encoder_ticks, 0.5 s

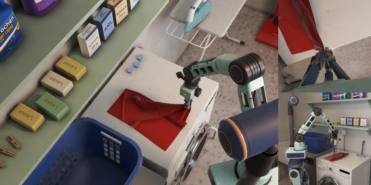R joints -8 31 10 112 -9 37 -15, 462 130 986, 0 0 -100, 63 -77 0, 7. Torso joints 458. Camera -382 515 2478, 55 -9 -83, -23 -97 -4
1954,2401,2165,3327,1949,2471,1874,7,458

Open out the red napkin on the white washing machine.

2043,2543,2144,3220,1927,2436,1776,6,458
